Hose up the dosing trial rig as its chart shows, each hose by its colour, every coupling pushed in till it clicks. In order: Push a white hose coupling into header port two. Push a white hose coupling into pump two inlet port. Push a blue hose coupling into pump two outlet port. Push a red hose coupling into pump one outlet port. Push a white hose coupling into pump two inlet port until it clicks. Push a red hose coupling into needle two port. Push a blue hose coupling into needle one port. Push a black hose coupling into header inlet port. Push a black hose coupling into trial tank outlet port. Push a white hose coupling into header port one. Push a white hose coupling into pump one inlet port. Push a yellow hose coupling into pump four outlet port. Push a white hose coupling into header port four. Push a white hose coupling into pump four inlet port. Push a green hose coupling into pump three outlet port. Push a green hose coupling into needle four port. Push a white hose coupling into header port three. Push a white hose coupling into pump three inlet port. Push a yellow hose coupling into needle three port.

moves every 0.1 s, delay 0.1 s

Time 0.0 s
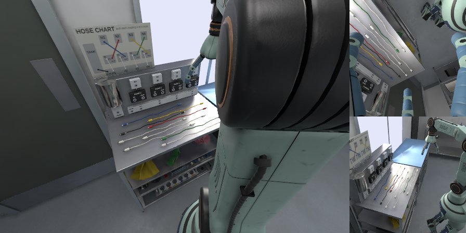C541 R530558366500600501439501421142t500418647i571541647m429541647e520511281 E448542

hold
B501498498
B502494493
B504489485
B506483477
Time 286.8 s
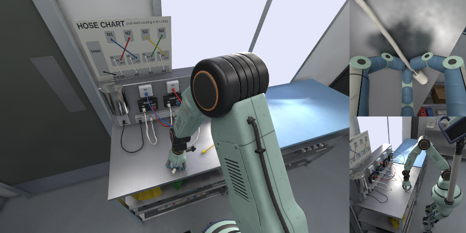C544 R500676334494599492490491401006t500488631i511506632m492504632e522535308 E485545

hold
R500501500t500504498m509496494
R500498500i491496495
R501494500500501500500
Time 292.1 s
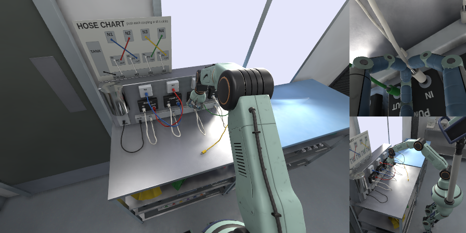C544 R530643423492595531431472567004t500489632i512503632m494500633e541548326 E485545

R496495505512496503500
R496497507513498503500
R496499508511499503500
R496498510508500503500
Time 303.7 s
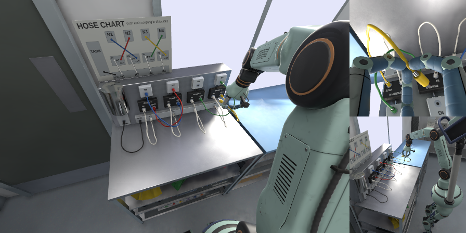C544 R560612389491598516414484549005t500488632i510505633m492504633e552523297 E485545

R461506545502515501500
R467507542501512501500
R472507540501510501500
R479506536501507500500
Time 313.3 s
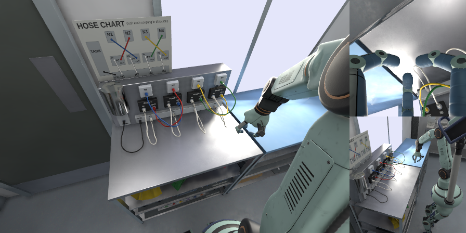C544 R583627357497599510428491569028t500478633i519511633m481511633e556517284 E485545

done
